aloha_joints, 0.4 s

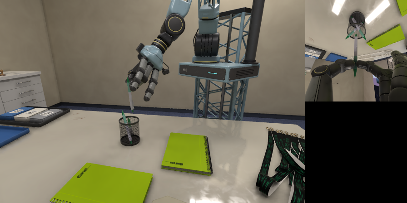R joints -38 20 -18 137 49 -18 -111, 642 141 232, 65 -8 -76, 13 99 0, 3, tips 0 -16 158, 30 106 171, 0 10 161, -30 106 170. Torso joints 530. Camera 900 701 361, -51 -81 -30, -84 54 -2
[-0.663, 0.356, -0.307, 2.383, 0.851, -0.317, -1.941, 0.02, 0.000, -0.016, 0.158, 0.030, 0.106, 0.171, 0.000, 0.010, 0.161, -0.030, 0.106, 0.170, 0.530]

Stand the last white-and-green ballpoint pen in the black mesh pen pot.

[-0.532, 0.500, -0.162, 2.391, 0.637, -0.457, -1.712, 0.00, 0.000, -0.012, 0.156, 0.030, 0.106, 0.171, 0.000, 0.005, 0.158, -0.030, 0.106, 0.170, 0.530]
